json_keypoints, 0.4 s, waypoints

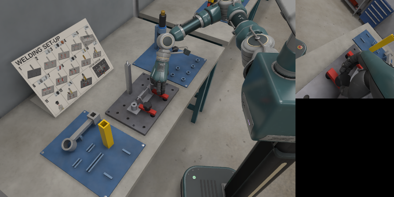R 367 -276 72, 0 0 -100, 18 98 0, 29, tips 6 24 123, 24 64 124, 7 71 125, -9 41 58, -21 41 52. Base. Camera 399 471 860, 3 -65 -76, -100 -6 1
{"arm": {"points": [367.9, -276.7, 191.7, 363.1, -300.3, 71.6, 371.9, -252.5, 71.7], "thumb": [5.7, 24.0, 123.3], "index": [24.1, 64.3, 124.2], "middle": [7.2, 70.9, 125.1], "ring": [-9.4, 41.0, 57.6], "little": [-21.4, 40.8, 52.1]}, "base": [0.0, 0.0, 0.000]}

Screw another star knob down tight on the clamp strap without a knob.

{"arm": {"points": [369.7, -276.8, 191.3, 367.9, -293.7, 71.2, 370.4, -259.5, 71.3], "thumb": [24.5, 57.0, 112.0], "index": [22.0, 54.8, 121.1], "middle": [5.3, 50.1, 117.1], "ring": [-10.0, 41.5, 56.5], "little": [-21.3, 41.1, 51.4]}, "base": [0.4, 0.0, 0.001]}
